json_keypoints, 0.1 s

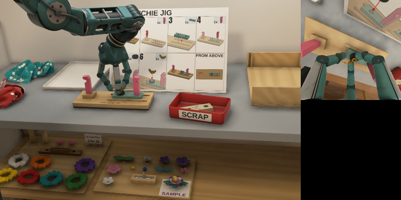R 459 -183 60, -1 1 -100, -2 -100 0, 25, tips 0 -23 152, 20 11 152, -15 8 154. Camera -575 -635 541, 86 28 -43, 28 -96 -6
{"arm": {"points": [459.8, -183.9, 179.6, 459.4, -161.0, 59.7, 458.7, -205.7, 59.5], "thumb": [0.0, -22.5, 152.4], "index": [19.5, 11.3, 152.3], "middle": [-14.7, 8.5, 154.2]}}

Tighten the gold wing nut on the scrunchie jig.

{"arm": {"points": [460.7, -183.8, 180.5, 460.6, -168.5, 60.6, 459.3, -197.8, 60.4], "thumb": [0.0, -22.4, 152.3], "index": [19.2, 11.2, 152.4], "middle": [-4.2, 2.2, 148.8]}}
